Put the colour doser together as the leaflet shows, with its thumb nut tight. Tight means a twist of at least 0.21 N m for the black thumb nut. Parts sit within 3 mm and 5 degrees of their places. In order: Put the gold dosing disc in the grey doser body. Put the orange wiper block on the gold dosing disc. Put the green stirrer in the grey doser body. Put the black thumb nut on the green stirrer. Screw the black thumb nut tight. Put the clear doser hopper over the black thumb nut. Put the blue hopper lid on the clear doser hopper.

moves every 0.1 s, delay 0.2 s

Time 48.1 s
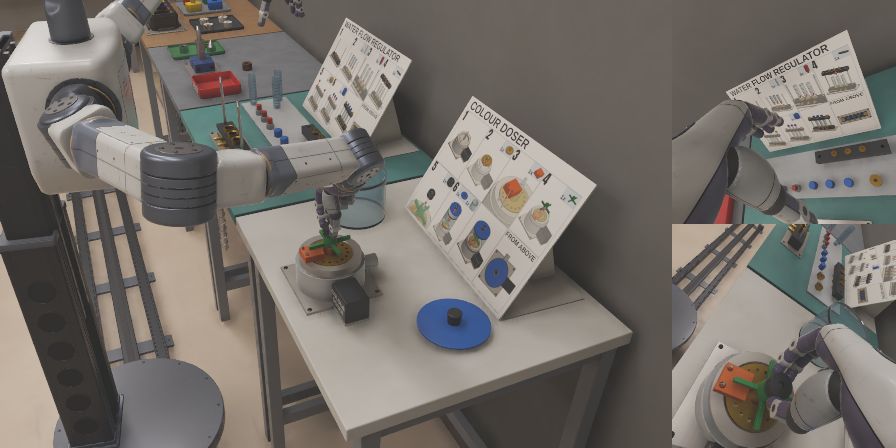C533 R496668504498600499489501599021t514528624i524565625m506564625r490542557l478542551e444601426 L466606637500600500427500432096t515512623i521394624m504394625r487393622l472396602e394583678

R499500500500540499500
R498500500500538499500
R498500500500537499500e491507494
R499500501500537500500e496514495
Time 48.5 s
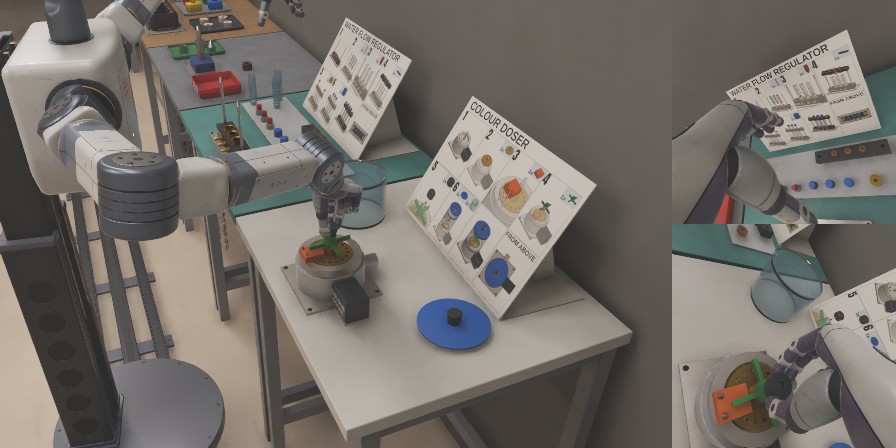C533 R496668504499600499541501591021t515528624i524565625m506564625r490542556l478542551e437601421 L466606637500600500427500432096t515512623i521394624m504394625r487393622l472396602e394583678

R499500500500539500500e501515498
R499500500500540499500
R499500501499544499500
R499500501499549499500
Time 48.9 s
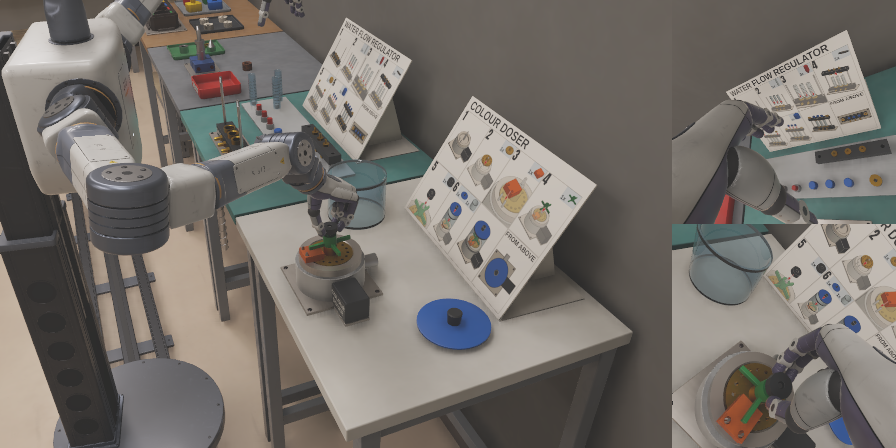C533 R496668504498600501585501552021t515528624i524565625m506564625r490542556l478542551e436605420 L466606637500600500427500432096t515512623i521394624m504394625r487393622l472396602e394583678

R500500501500553499500
R500500501500556499500
R500500501499557500500
R500500501499557500500e542496550
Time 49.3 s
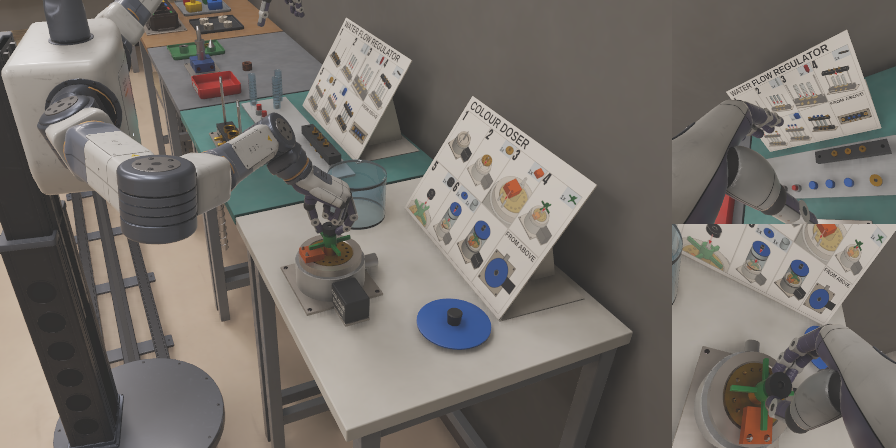C533 R496668504500600502599501487021t516528624i524565625m506564625r490542556l478542551e449603430 L466606637500600500427500432096t515512623i521394624m504394625r487393622l472396602e394583678

R500500501499558500500e536497547
R500500501499558500500e530487549
R500500501499557501500e522473547
R501500500499556501500e515468542
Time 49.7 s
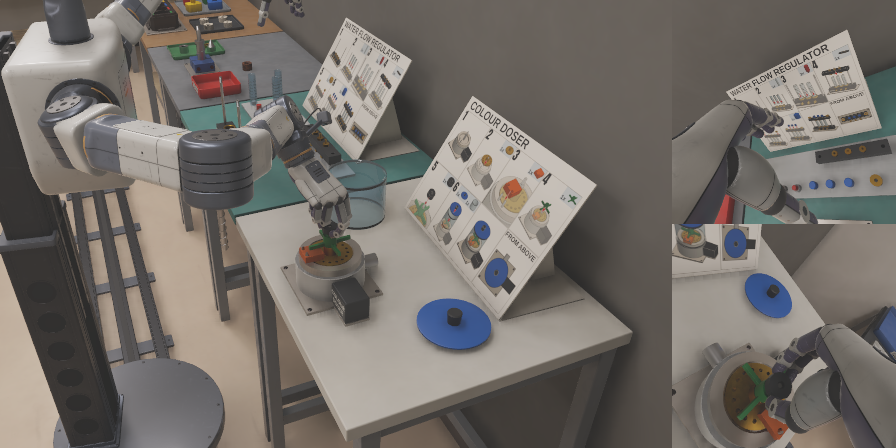C533 R495668504501600502567501426021t516528624i524565625m506564625r490542556l478542551e461602443 L466606637500600500427500432096t515512623i521394624m504394625r487393622l472396602e394583678

R501499500499540500500e508478528
R501499500499519500500
hold
hold
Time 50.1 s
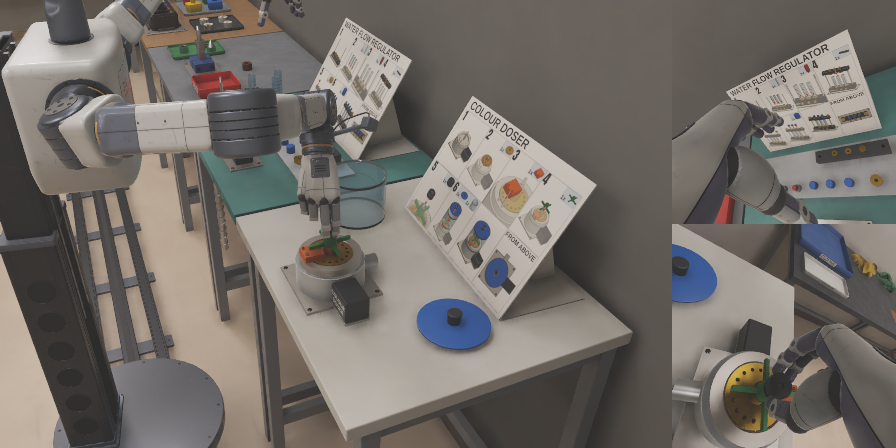C533 R495668505501600501503500400021t515528624i524565625m506564625r490542556l478542551e467592458 L466606637500600500427500432096t515512623i521394624m504394625r487393622l472396602e394583678

hold
R500500500499498500500t501509498i500495499m500496499r500501500
R500500500500494500500t500502500i500499500m500499500r500501500
R501500499500477500500t500498500i500502500m500502500r500499500
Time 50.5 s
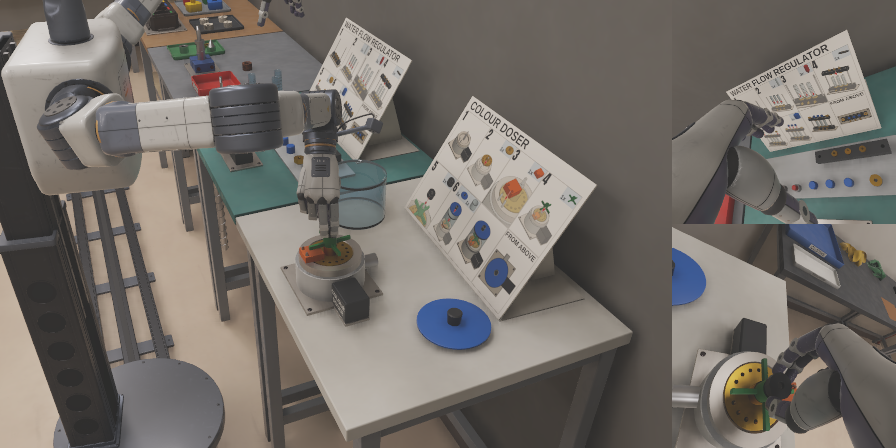C533 R496668505501600500499500400021t515528624i524565625m506564625r490542556l478542551e468592459 L466606637500600500427500432096t515512623i521394624m504394625r487393622l472396602e394583678

R501500499500459500500t500496500i499504500m500504500r500499500e490493483
R500500500500447500500t500495500i500506500m500507500r500499501l500499501
R500500500500443500500t500495500m500507500r500499502e479494466
R499500500500443500500t500497500r500499506l501498505
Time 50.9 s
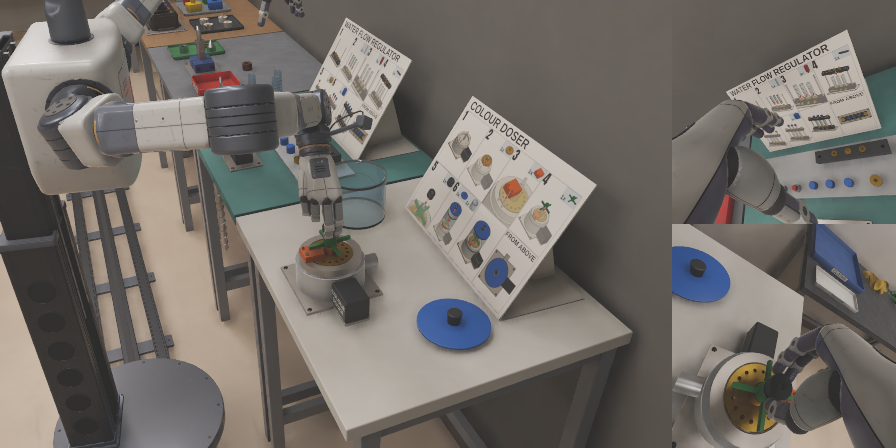C533 R496668504501600500527500404026t515525624i524567625m506566625r490542556l478542551e466591456 L466606637500600500427500432096t515512623i521394624m504394625r487393622l472396602e394583678

R499500500500443500500t500499500m500502500r500499505l501499503e468516449
R499500500500443500500l501499506
R500500499500444500500r500500502e458529448
R500500499501445499500r500500502l500499504
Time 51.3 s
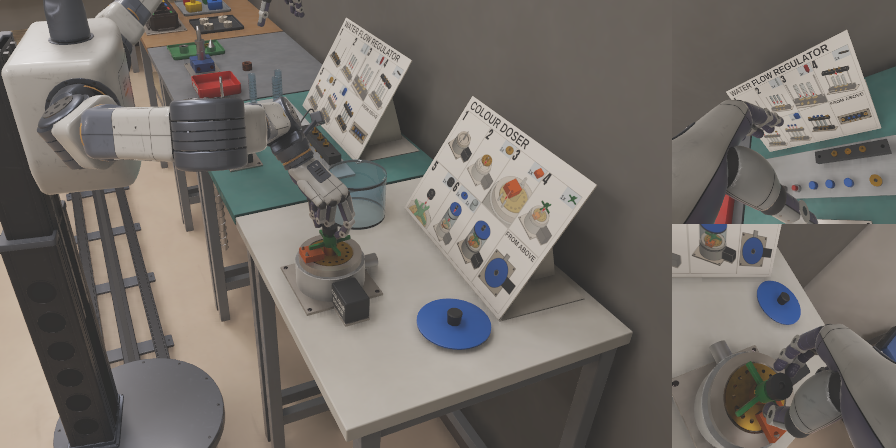C533 R496668505500600500592500460036t515521624i524572625m506573625r490540562l479540555e452594435 L466606637500600500427500432096t515512623i521394624m504394625r487393622l472396602e394583678

R500500499501448500500r500500502l500500502
R501499499501453500500r500500502
R501500500501457500500r500500502
R501501500501460500500
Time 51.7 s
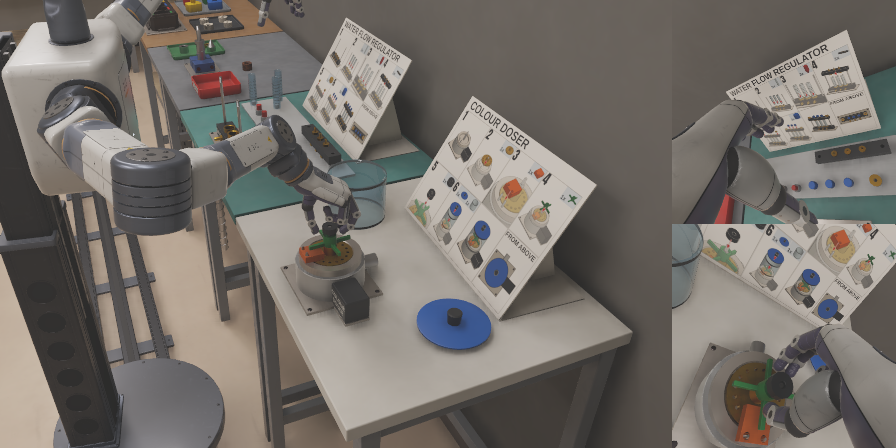C533 R495668505499600499594501533036t515521624i524572625m506573625r490540564l478539559e437602421 L466606636500600500427500432096t515512623i521394624m504394625r487393622l472396602e394583678

R501500500501462500500
R501499499501462500500
R501499500501462500500
R501500500500459500500e514511508
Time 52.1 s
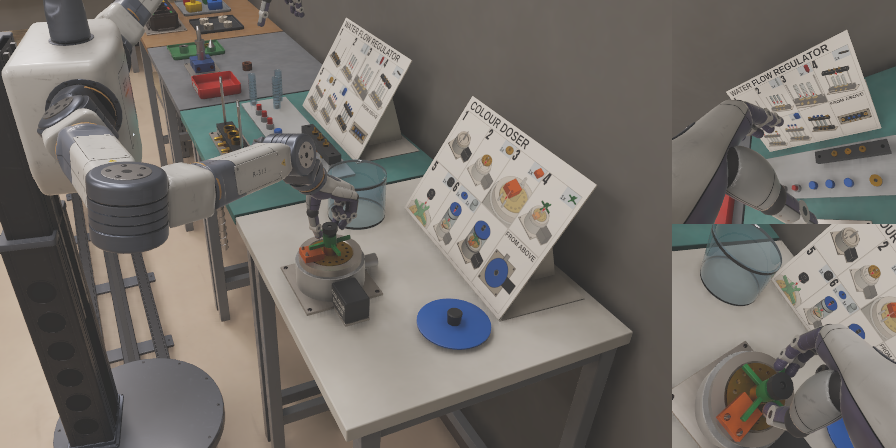C533 R495668505499600499563501578036t515521624i524572625m506573625r490540566l479539560e435604420 L466606637500600500427500432096t515512623i521394624m504394625r487393622l472396602e394583678

R501500501500455500500
R500501500500451501500
R500500501500447500500
R500500501500444500500
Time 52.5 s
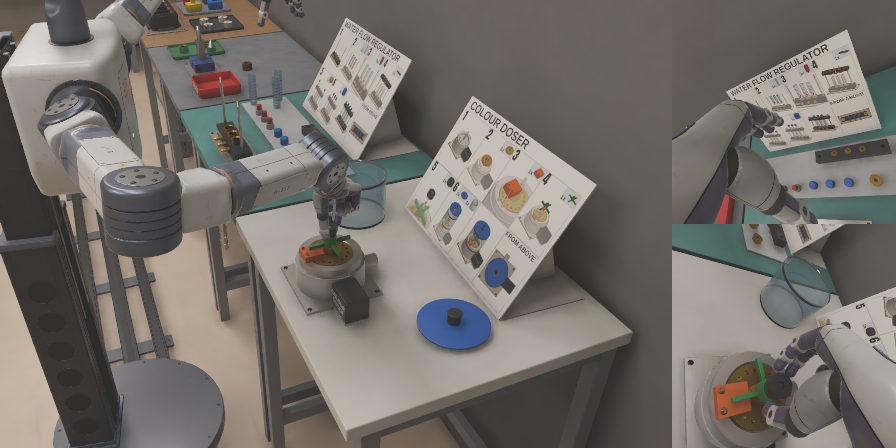C533 R496668504500600499509501600036t515521624i524572625m506573625r490540566l479539560e442607424 L466606637500600500427500432096t515512623i521394624m504394625r487393622l472396602e394583678

R500500501500442500500
R500500500500443501500
R500501500499442501500e533497541
R500501500499442500500e530492542
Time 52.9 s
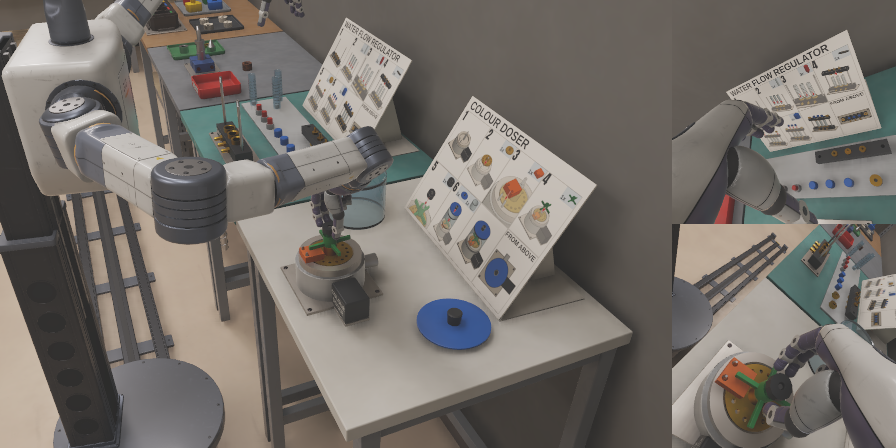C533 R496668505500600500437500578036t515521624i524572625m506573625r490540566l479539560e456609437 L466606637500600500427500432096t515512623i521394624m504394625r487393622l472396602e394583678

R500500500499442499500
R500500500498442499500e520491536
R500500499498442499500e516489532
R501499499498442499500e511482527
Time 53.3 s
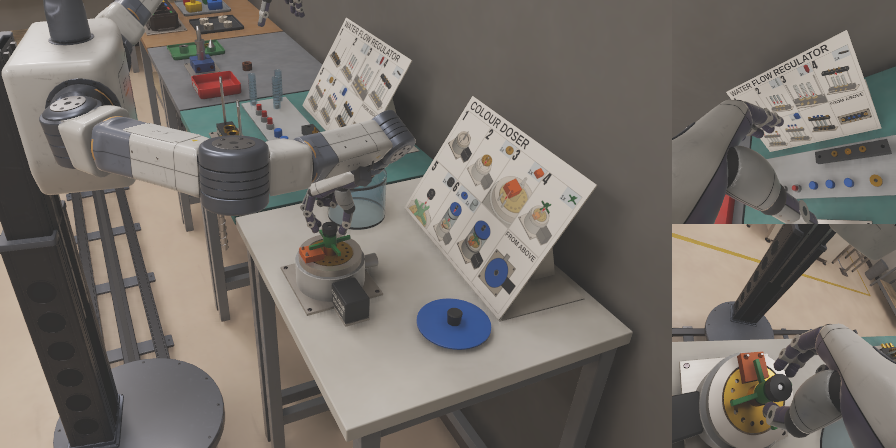C533 R495668505500600501400500510036t515521624i524572625m506573625r490540566l479539560e466607451 L466606637500600500427500432096t515512623i521394624m504394625r487393622l472396602e394583678

R501500499499443499500e507476523
R500499499499453499500e503476516
R500499499499473500500
R500500499499491500500
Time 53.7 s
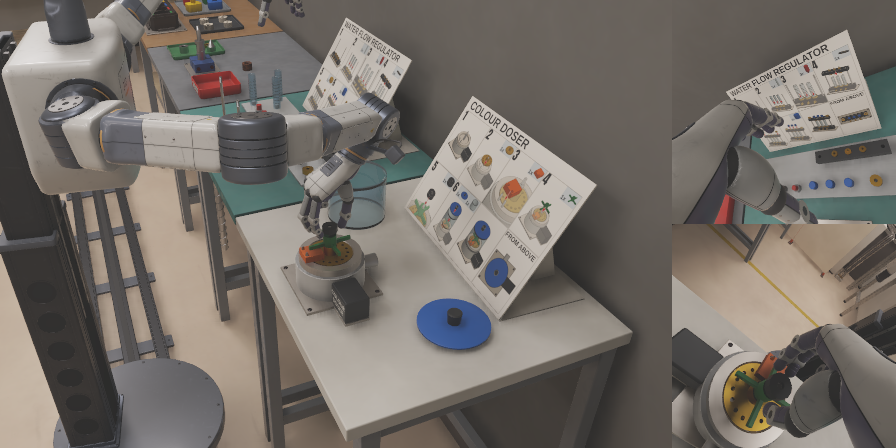C533 R496668505501600500423501436036t515521624i524572625m506573625r490540566l479539560e470599460 L466606637500600500427500432096t515512623i521394624m504394625r487393622l472396602e394583678

hold
hold
Rt500505500i500495500m500496500
R500499501500502500500t500510500m500490500
